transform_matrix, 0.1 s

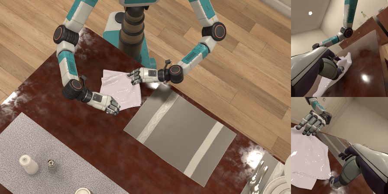R 595 -222 59, 13 35 -93, 32 87 37, 70, tips 15 5 122, 21 90 123, 4 90 123, -13 91 120, -28 91 104. L 440 -74 30, -10 -57 -82, 14 81 -58, 4, tips 18 -46 120, 21 -80 124, 4 -50 124, -13 -61 120, -28 -62 108. Camera 1191 -333 1557, -38 18 -91, 17 98 12
right matrix: -0.940 0.315 0.132 0.595 0.342 0.874 0.346 -0.222 -0.006 0.370 -0.929 0.059; gripper: 0.070; thumb: 0.015 0.005 0.122; index: 0.021 0.090 0.123; middle: 0.004 0.090 0.123; ring: -0.013 0.091 0.120; little: -0.028 0.091 0.104
left matrix: -0.984 0.141 -0.104 0.440 0.176 0.806 -0.566 -0.074 0.004 -0.575 -0.818 0.030; gripper: 0.004; thumb: 0.018 -0.046 0.120; index: 0.021 -0.080 0.124; middle: 0.004 -0.050 0.124; ring: -0.013 -0.061 0.120; little: -0.028 -0.062 0.108

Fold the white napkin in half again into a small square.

right matrix: -0.940 0.315 0.132 0.594 0.342 0.874 0.346 -0.222 -0.006 0.370 -0.929 0.059; thumb: 0.016 0.005 0.121; ring: -0.013 0.090 0.120; little: -0.028 0.090 0.104
left matrix: -0.984 0.142 -0.105 0.434 0.177 0.805 -0.566 -0.068 0.004 -0.576 -0.818 0.028; gripper: 0.000; thumb: 0.016 -0.050 0.118; index: 0.021 -0.081 0.123; middle: 0.005 -0.044 0.121
